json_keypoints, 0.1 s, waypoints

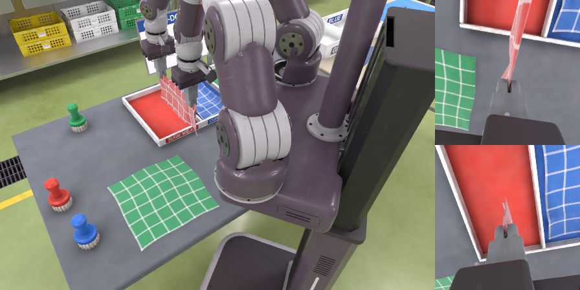R 492 -235 172, 3 -2 -100, -56 -83 0, 3. L 332 -126 175, 4 -3 -100, -56 -83 0, 2. Base. Camera -25 577 758, 26 -67 -70, -93 -36 1
{"right": {"points": [488.4, -232.3, 291.5, 498.7, -225.4, 171.6, 486.0, -244.1, 171.6]}, "left": {"points": [327.8, -123.3, 294.5, 325.8, -135.6, 174.6, 338.3, -117.2, 174.6]}, "base": [0.0, 0.0, 0.000]}

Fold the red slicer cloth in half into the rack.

{"right": {"points": [534.7, -224.0, 288.2, 550.7, -220.2, 168.7, 537.3, -240.2, 168.7]}, "left": {"points": [371.7, -113.2, 290.9, 375.1, -129.6, 171.5, 388.4, -109.9, 171.5]}, "base": [0.2, 0.0, 0.000]}
